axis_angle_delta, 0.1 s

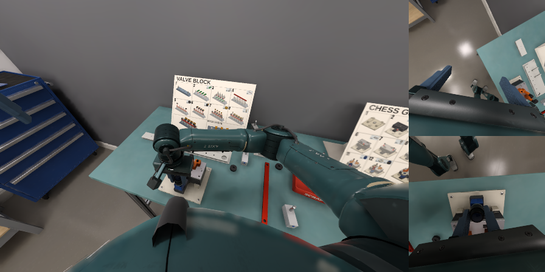R 355 36 945, 0 0 -100, 32 95 0, 31. L 403 400 1210, 24 8 -97, 34 -94 0, 110. Base. Head -10 45. Camera 109 -14 1398, 70 -12 -71, -17 -98 0

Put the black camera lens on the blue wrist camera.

right position: 0.1 0.0 -0.2; rotation: 0.00 0.00 -1.00 26.9; gripper: 2.8
left position: 0.0 0.0 0.0
base: 0.0 0.0 0.0
